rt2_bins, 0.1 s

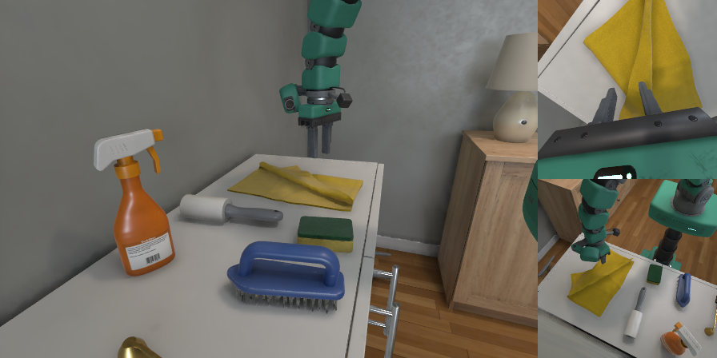R 510 -276 94, 0 0 -100, 44 90 0, 39. Camera 354 418 302, 37 -85 -37, -92 -38 -5

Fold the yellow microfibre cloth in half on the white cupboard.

0 140 114 127 128 128 115 164
